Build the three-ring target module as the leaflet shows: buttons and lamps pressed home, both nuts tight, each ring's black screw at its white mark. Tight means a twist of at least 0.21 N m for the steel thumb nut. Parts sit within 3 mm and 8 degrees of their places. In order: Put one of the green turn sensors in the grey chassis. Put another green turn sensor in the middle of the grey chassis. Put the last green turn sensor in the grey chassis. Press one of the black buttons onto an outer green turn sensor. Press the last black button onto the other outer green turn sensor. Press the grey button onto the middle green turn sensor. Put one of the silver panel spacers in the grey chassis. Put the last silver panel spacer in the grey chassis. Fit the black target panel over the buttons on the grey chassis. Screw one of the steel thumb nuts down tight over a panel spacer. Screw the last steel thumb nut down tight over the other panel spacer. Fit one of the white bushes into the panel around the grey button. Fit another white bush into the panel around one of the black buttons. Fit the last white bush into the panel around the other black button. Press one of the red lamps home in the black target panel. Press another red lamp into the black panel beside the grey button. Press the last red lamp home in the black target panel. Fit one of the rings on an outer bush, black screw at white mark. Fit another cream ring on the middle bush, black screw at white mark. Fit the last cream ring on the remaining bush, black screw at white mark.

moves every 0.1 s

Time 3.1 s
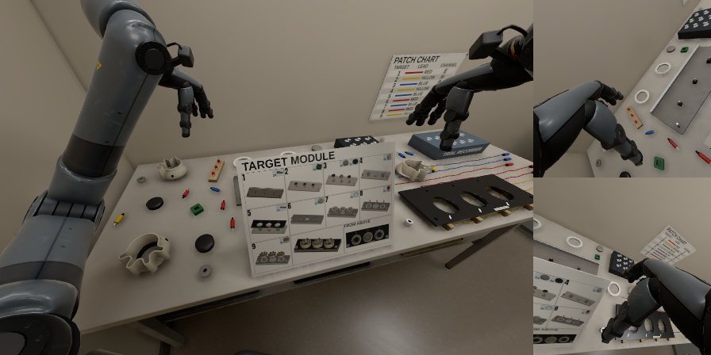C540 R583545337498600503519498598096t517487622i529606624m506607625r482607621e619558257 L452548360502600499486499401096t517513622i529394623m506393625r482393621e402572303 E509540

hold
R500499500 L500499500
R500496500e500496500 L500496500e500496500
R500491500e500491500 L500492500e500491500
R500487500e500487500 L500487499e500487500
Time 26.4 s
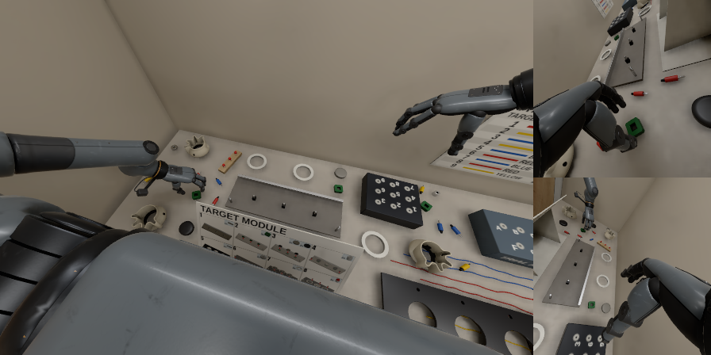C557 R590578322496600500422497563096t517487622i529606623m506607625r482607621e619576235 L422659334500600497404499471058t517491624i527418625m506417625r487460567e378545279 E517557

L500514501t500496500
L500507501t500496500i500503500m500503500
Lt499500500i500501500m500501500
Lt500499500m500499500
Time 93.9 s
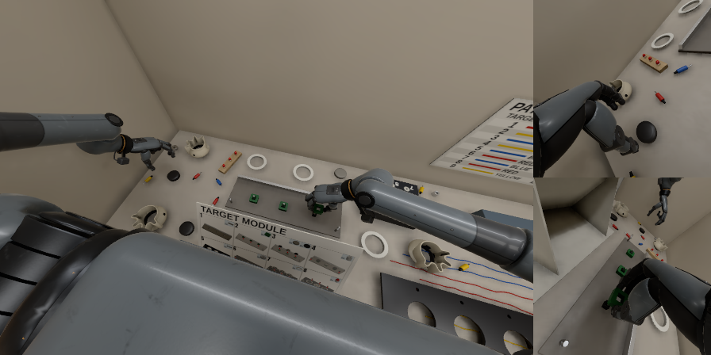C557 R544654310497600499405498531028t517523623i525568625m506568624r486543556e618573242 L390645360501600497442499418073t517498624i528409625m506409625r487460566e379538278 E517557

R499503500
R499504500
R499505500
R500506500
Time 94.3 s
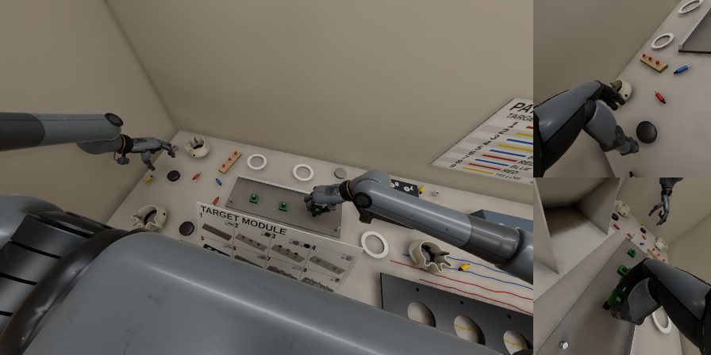C557 R544655310497600499405498530028t517523623i525568625m506568624r486543556e618574243 L390645360501600497442499418073t517498624i528409625m506409625r487460566e379538278 E517557

R500506499
R500506499
R500505500
R499505500
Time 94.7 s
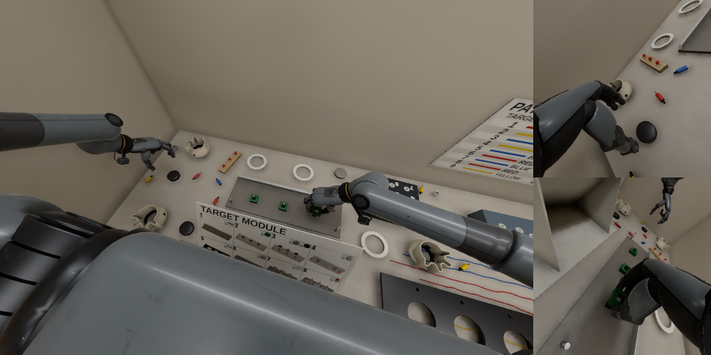C557 R544658310497600499405498530028t517523623i525568625m506568624r486543556e617576243 L390645360501600497442499418073t517498624i528409625m506409625r487460566e379538279 E517557

R499505500
R500506501
R500506501
R500505500
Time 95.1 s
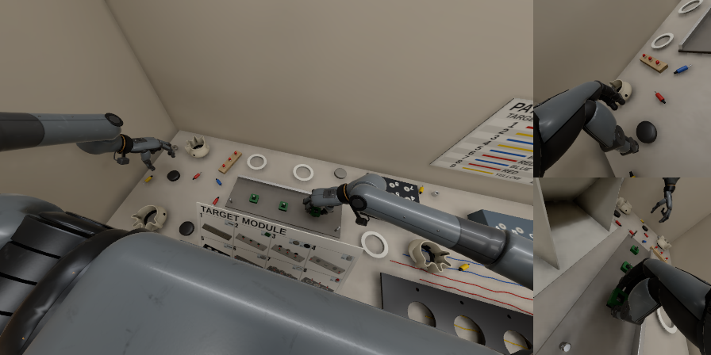C557 R543661310497600499405498530028t517523623i525568625m506568624r486543556e616577243 L390645360501600497442499418073t517498624i528409625m506409625r487460566e379538278 E517557

R500505499
R500504499
R500504500
R501503500
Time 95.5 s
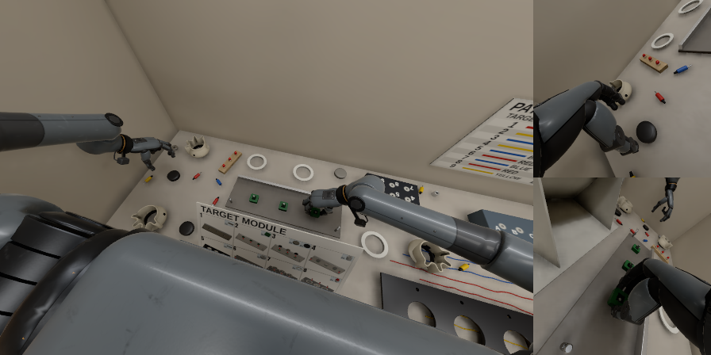C557 R543663310497600499405498530028t517523623i525568625m506568624r486543556e616578243 L390645360501600497442499418073t517498624i528409625m506409625r487460566e379538279 E517557

R500502500
R500502500
R500502499
hold
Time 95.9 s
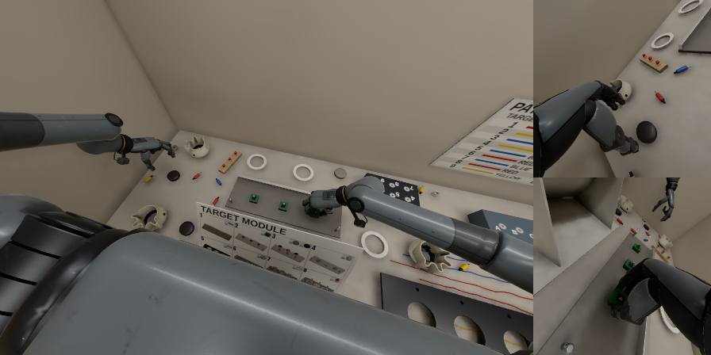C557 R543664310497600499405498530028t516523623i525568625m506568624r486543556e616579243 L390645360501600497442499418073t517498624i528409625m506409625r487460566e379538278 E517557

R500501500
R500502501
R500503500
R500503500
